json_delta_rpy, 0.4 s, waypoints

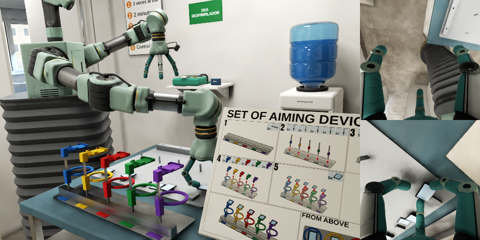R 562 -529 22, -1 0 -100, -52 -85 0, 43, tips 0 -29 132, 26 15 133, -25 16 132. L 449 64 307, 0 0 -100, 0 -100 0, 142, tips 0 82 147, 71 -41 147, -71 -41 147. Base. Camera 455 -1375 407, 4 98 -21, 100 -6 -6

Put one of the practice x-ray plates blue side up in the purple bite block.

{"right": {"position": {"x": 4.3, "y": 4.7, "z": -12.3}, "rotation": {"roll": 0.1, "pitch": -0.4, "yaw": 4.1}, "grip": 0.33, "thumb": {"thumb_x": 0.0, "thumb_y": -4.5, "thumb_z": 1.5}, "index": {"index_x": -0.5, "index_y": 2.0, "index_z": 0.5}, "middle": {"middle_x": 0.0, "middle_y": 0.9, "middle_z": 0.6}}, "left": {"position": {"x": 0.2, "y": 0.0, "z": -0.1}, "rotation": {"roll": -0.1, "pitch": 0.0, "yaw": 0.0}}}
